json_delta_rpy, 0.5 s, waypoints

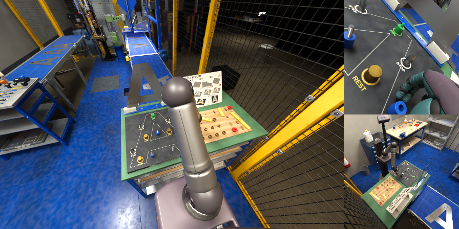R 512 -80 48, 0 0 -100, 94 33 0, 38, tips 15 20 124, 23 73 126, 6 74 125, -10 40 66, -22 39 60. Base. Camera 20 130 759, 66 -20 -72, -29 -96 0

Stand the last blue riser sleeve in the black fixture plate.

{"arm": {"position": {"x": -0.1, "y": -0.2, "z": -0.8}, "rotation": {"roll": 0.0, "pitch": 0.0, "yaw": -0.1}, "grip": 0.14, "thumb": {"thumb_x": 0.0, "thumb_y": 11.4, "thumb_z": 0.6}, "index": {"index_x": 0.0, "index_y": -13.1, "index_z": 0.0}, "middle": {"middle_x": 0.0, "middle_y": -12.7, "middle_z": 0.0}, "ring": {"ring_x": 0.0, "ring_y": -0.1, "ring_z": 0.0}, "little": {"little_x": 0.5, "little_y": 0.5, "little_z": -0.3}}, "base": {"forward": 0.1, "left": 0.0, "turn_left": 0.0}}
